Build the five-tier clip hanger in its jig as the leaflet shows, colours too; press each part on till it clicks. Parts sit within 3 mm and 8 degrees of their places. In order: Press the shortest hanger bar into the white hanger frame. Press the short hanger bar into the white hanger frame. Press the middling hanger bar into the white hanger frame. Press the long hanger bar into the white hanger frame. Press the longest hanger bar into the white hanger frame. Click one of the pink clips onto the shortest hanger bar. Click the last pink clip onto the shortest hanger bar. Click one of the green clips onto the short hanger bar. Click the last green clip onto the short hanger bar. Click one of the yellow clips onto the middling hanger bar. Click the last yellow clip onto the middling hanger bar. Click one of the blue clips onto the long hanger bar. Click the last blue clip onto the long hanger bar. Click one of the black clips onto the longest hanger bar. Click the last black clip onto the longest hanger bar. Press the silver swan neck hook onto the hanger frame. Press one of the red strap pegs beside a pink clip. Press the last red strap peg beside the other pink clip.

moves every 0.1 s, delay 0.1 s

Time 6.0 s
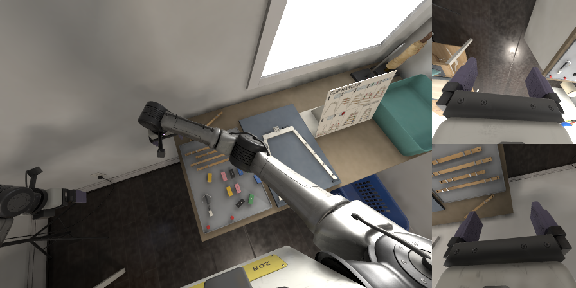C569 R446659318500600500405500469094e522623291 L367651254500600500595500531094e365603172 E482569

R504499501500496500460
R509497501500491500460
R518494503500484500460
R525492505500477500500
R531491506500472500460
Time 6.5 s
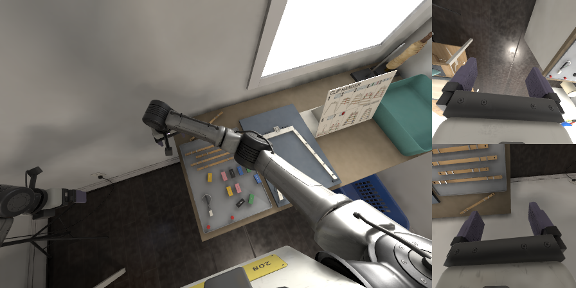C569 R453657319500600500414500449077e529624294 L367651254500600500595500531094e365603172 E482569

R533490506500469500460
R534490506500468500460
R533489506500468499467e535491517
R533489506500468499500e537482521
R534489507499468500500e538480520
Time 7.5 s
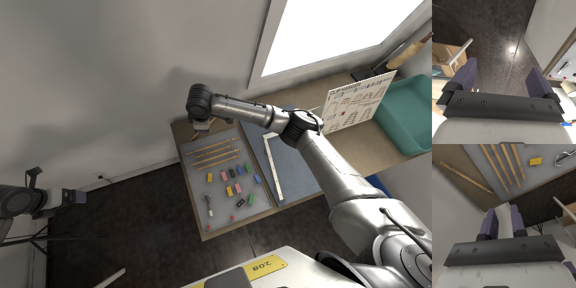C569 R488646325500600500515500401026e566613308 L367651254500600500595500531094e365603172 E482569

R521493504500480499500
R514496502500486500500
R509497502500491500500
hold
hold
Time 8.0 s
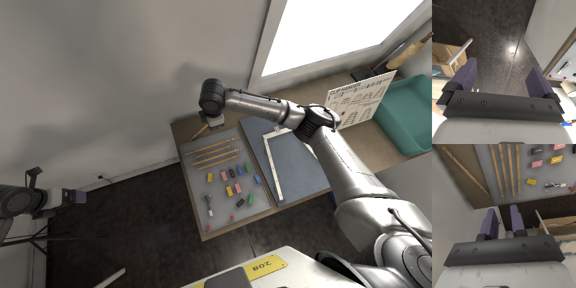C569 R494644326500600500533500406026e573610309 L367651254500600500595500531094e365603172 E482569

hold
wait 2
R500503500 L500502500
R500507500e501506500 L500506500e500506500
R500511499e501511501 L500512500e500512500
R500515499e501516501 L500516500e500517500
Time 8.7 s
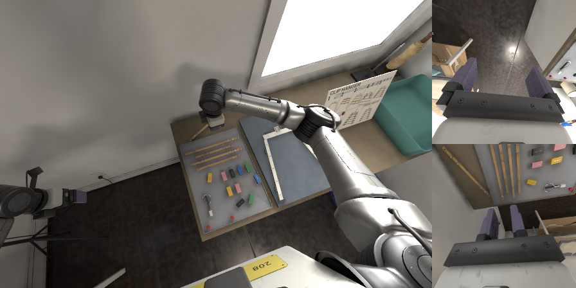C569 R494646326500600500533500406026e573612309 L367653254500600500595500531094e365606172 E482569

R500519500e500519500 L500519500e500519500
R500524501e500522499 L500523500e501522500
R500526500e500523499 L500526500e501523500
R500525500e501523499 L500525500e501523500
R500522500e501522500 L500522500e500521500
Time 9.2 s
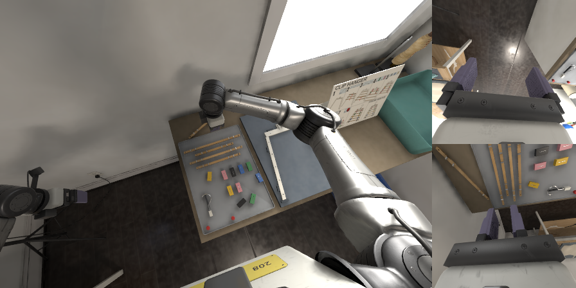C569 R498648325500600500532500405026e577613307 L371655253500600500595500530094e369607171 E482569

R500522500e500522500 L500522500e500522500
R500521500e500522500 L500521500e500521500
R500521500e500521500 L500521500e500521500
R500520500e500521500 L500520500e500520500
R500521500e501521500 L500521500e500521500
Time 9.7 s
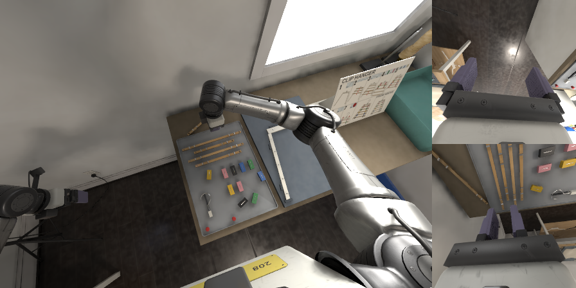C569 R496647325500600500533500406026e575612307 L369655252500600500595500531094e368606171 E482569

R500521500e501521500 L500521500e500521500
R500520500e500521500 L500520500e500521500
R500521500e500521500 L500521500e500521500
R500521500e500521500 L500521500e500521500
R500521500e501521500 L500521500e500521500
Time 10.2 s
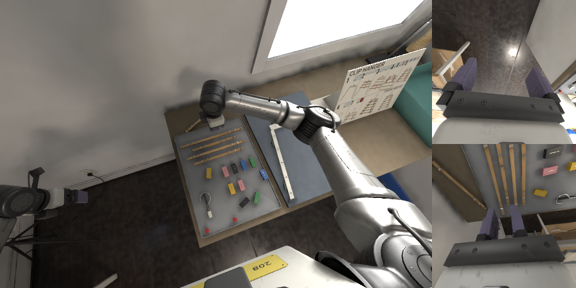C569 R497651324500600500533500406026e576617307 L371658250500600500595500532094e370611169 E482569

R500521500e501521500 L500521500e500521500
R500521500e500521500 L500521500e500521500
R500521500e500521500 L500521500e500521500
R500521500e500521500 L500521500e500521500
R500521500e500522500 L500521500e500521500
